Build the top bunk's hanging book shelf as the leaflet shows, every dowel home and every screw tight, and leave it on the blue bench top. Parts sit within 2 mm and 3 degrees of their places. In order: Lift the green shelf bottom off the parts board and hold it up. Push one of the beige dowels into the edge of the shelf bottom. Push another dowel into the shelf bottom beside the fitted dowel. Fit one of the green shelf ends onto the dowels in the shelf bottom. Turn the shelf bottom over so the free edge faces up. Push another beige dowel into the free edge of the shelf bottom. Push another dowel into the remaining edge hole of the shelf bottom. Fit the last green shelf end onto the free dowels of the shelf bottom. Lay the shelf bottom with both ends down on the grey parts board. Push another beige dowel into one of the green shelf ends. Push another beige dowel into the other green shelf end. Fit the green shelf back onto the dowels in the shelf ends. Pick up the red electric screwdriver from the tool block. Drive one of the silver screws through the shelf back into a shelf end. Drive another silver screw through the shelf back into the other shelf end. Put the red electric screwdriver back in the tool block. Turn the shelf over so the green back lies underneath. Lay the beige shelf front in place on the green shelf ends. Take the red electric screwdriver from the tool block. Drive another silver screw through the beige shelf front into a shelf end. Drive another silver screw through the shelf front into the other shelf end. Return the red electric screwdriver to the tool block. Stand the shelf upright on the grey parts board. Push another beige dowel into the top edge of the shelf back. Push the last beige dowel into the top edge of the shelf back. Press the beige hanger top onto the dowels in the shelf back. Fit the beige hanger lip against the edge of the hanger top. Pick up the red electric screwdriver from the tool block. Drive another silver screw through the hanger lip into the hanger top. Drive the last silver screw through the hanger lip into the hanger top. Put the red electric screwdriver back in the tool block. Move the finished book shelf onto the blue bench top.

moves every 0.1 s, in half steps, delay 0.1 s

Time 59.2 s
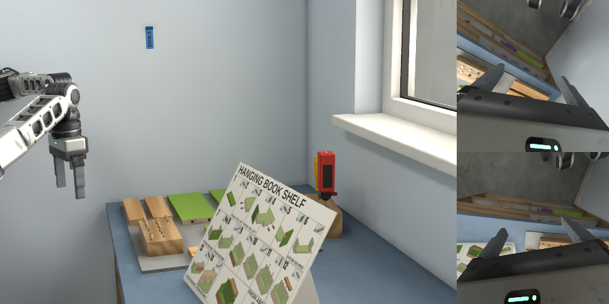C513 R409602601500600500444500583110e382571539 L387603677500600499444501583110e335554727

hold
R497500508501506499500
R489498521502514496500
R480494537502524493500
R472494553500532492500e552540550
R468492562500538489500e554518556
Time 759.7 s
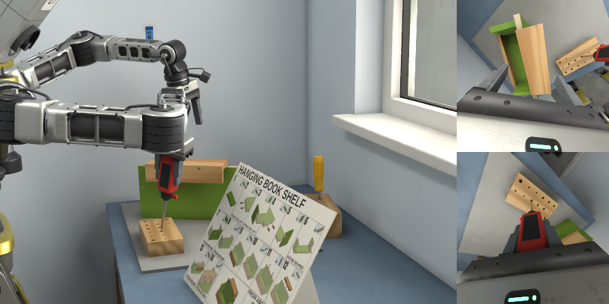C513 R460609643489596526412478543042e467559557 L471584691516598507444515418096e396528716

R503512497501500504500
R509512495504500507500
R512510492508500512500
R512508492509500513500
R512510492508500512500
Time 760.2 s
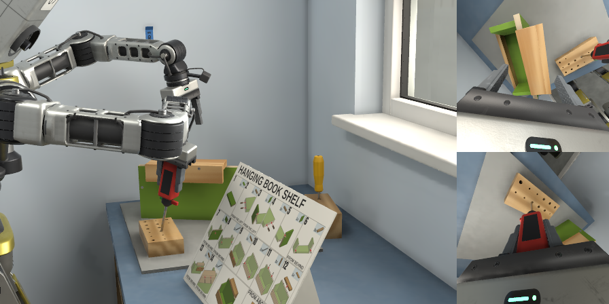C513 R461612642483594530414471542042e466563553 L471584691516598507444515418096e396528716

R512508495507500510500
R507504496504502507500
R504502499500502503522
R500500500500500500500
hold
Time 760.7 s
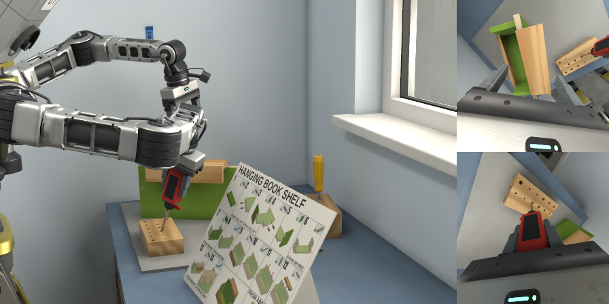C513 R463614641477591533416464541064e466565551 L470584691516598507444515418096e396528716

hold
hold
hold
R500498500
R506484497
R513464493
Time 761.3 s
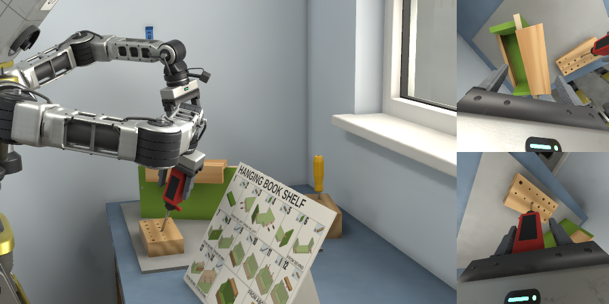C513 R463614641477591533416464541064e466564551 L470584691516598507444515418096e396528716

R522444488
R526432484
R530420483499496499500
R529418481497492497516e504456504
R515444489490478493500e506458519
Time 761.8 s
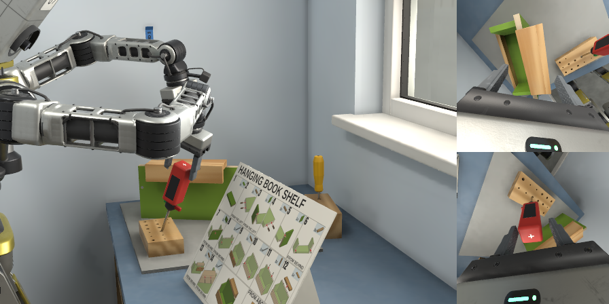C513 R470596637477592532415465540064e466556550 L471584691516598507444515418096e396528716

R499478499484464485500
R489496502480452478500
R487498504478446476500
R487498504475444476500
R490498504475444476500
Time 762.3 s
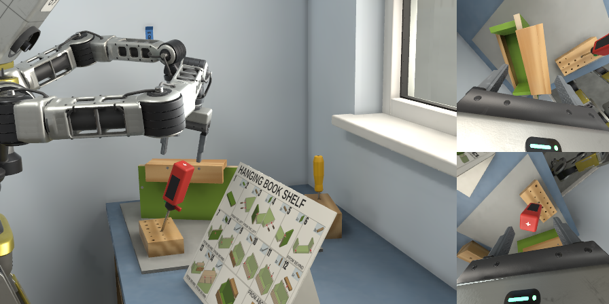C513 R469591637484598509402484507080e468549563 L470584691516598507444515418096e396528716

R490498504478442476500
R488496505478442476500e495472548
R488494505477444475500e490450545
R490494507477444475500e486440540
R491494508478444476500e483444540
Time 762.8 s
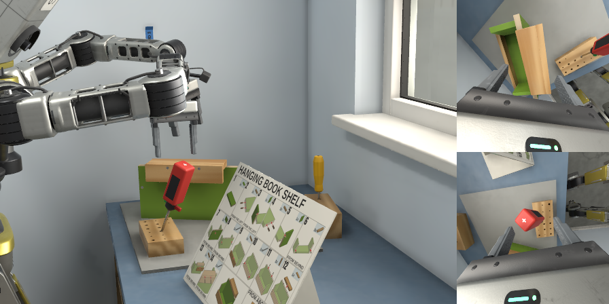C513 R466590638509598485410502456080e466538575 L470585691516598507444515418096e396528716

R491494508477444478500e483456538
R491494508477446478500e479454536
R493494510480450478500e479458530
R494496508482456481500e483472526
R497502506486464485500
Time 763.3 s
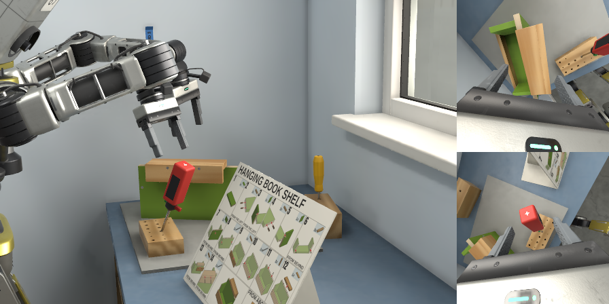C513 R464588640539589478443504418080e461527584 L470584691516598507444515418096e396528716

R503518503492478491500
R507534499
R506528497500498500500
R501510499500500500500
hold
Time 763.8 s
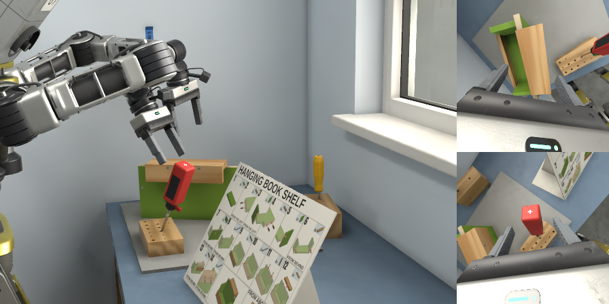C513 R465593640547586479456502410080e461529586 L471584691516598507444515418096e396528716

hold
hold
hold
hold
R506514500499504501500
R510530499497510503500
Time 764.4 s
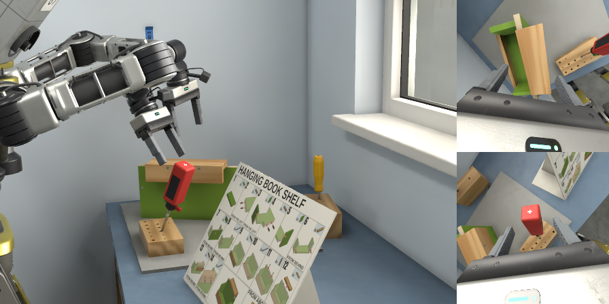C513 R465594641547586478454502411080e461530586 L470584691516598507444515418096e396528716

R510536499496512501500
R510536499496510501500
R511536498496508501500
R512536495497506503500
R514536492499504501500
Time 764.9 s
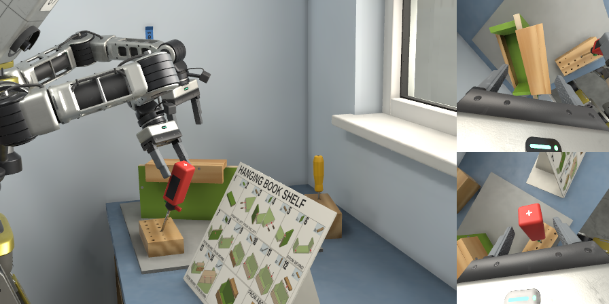C513 R468604640543586471446498416080e462536589 L470584691516598507444515418096e396528716

R516536488
R517534489
R515530489
R510518493
hold
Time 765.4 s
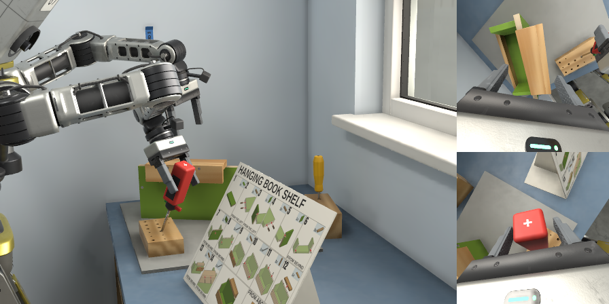C513 R472612637542586470446497416080e464541587 L471584691516598507444515418096e396528716

hold
R500498500500500500460
R500500500500500500460
R500500500500500500460
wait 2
R500500500500500500460
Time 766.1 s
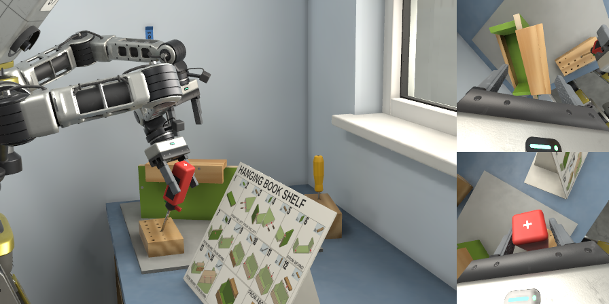C513 R472612637542585470446497416041e464541587 L470584691516598507444515418096e396528716

R499500501500500500460
R499500501500500500490
R500500500500500500490
R500500500501500501490
hold
hold
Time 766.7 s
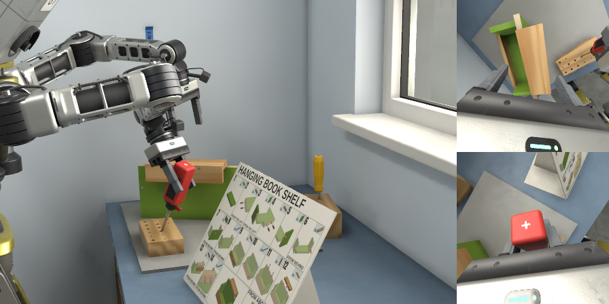C513 R472612637542586470446497416042e464541587 L471584691516598507444515418096e396528716

R497498503500500497500e497492506
R490494507496500493500e491486519
R483488511492500486500e484490536
R477484513490500480500
R474480516488500478500
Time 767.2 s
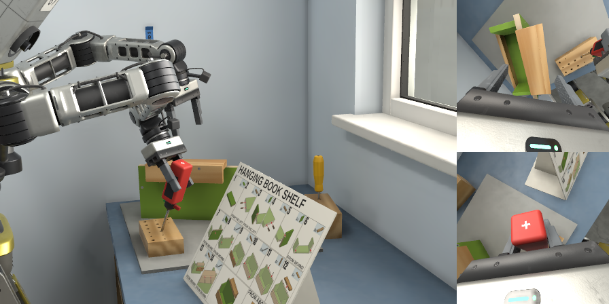C513 R469610639549581467446498416042e461539594 L470584691516598507444515418096e396528716

R478478515489500483500e473480547
R483472511492500486500e472466537
R487466507496500490500e476464525
R491460505496500493500e478460515
R508450503497498494500e479450503
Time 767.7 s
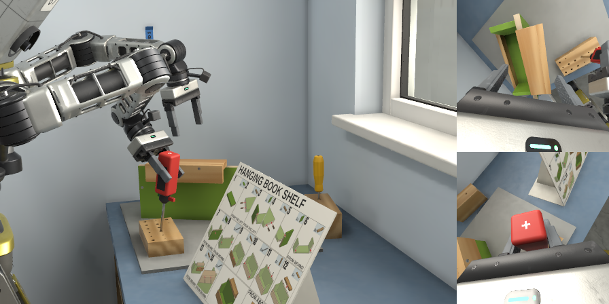C513 R464603642560570461446499416042e454531603 L471584691516598507444515418096e396528716

R530442500497494494500e488452487
R561440498497490494500e501462469
R586442496497486494500e510470458
R596444495497484494500e512474454 L500500500
R596444495499482493500
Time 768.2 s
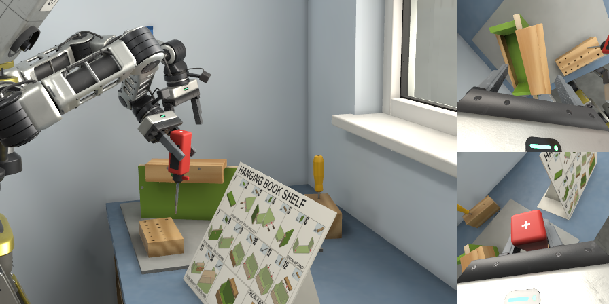C513 R479589641566566464453499412042e454521595 L471584691516598507444515418096e396528716

R596444495499482493500
R596444495499482493500
R596444495499482493500
R596444495497482494500
R596444495497482494500
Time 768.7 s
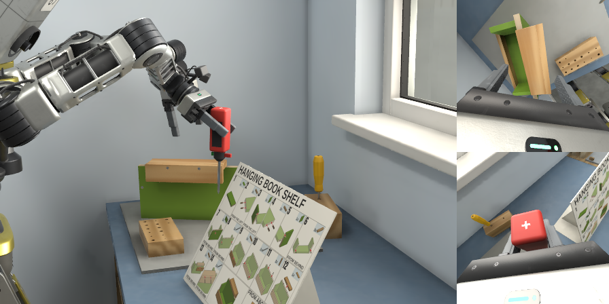C513 R505574640575561475468500405042e457518584 L470584691516598507444515418096e396528716

R592446497499484493500
R575456496499486493500
R555468498499490496500
R528482501500494497500
R507492502
